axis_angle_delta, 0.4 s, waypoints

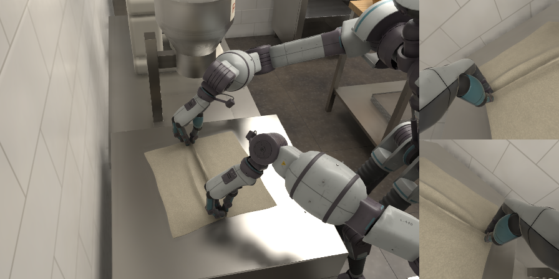R 792 -53 1021, 0 1 -100, 99 16 0, 0, tips 19 46 155, 26 62 155, 6 60 154. L 743 253 1021, -1 0 -100, -99 -16 1, 0, tips 20 -48 154, 26 -65 155, 6 -62 153. Camera 923 930 1917, -15 -73 -67, -98 19 1

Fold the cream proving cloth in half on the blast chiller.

right position: 1.8 1.1 2.1; rotation: 0.05 -0.99 0.12 3.8; thumb: 0.5 3.1 -1.2; index: 0.3 -1.9 -0.8; middle: 0.0 -0.7 -0.4
left position: 1.5 1.4 2.3; rotation: 0.31 -0.94 0.15 3.4; gripper: 0.0; thumb: 0.5 -2.7 -1.1; index: 0.3 2.2 -0.9; middle: 0.1 0.6 -0.3
